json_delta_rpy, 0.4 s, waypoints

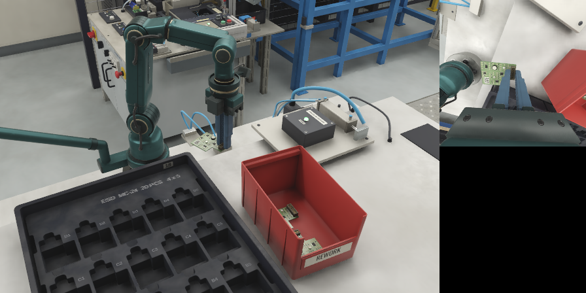R 161 143 89, 0 0 -100, 93 36 0, 10. Camera 893 -258 712, -70 37 -61, 47 88 0

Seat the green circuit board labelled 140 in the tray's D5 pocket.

{"arm": {"position": {"x": 2.3, "y": -6.3, "z": 17.2}, "rotation": {"roll": 0.3, "pitch": -0.2, "yaw": 8.0}, "grip": 0.08}}
